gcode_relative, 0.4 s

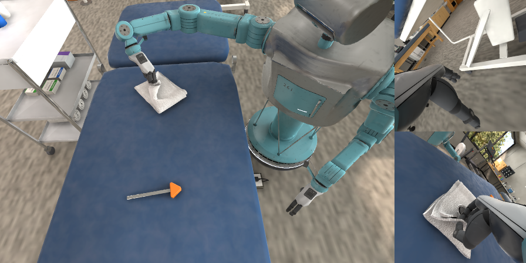R 540 -533 773, 8 -1 -100, 10 99 0, 0, tips 18 39 105, 19 55 107, 6 45 62. L 429 260 445, -1 0 -100, -100 0 1, 96, tips 15 12 123, 21 -106 124, 4 -106 125. Camera 860 104 1402, -36 -39 -85, -68 73 -5

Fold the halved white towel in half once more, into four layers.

T1 G91 G1 X-0.4 Y-0.3 Z-0.7 A0.0 B0.0 C0.0 S12.8
T1 M100 (thumb) -0.9 -14.9 3.4
T1 M100 (index) -2.3 16.2 2.9
T1 M100 (middle) 0.0 -1.3 9.4
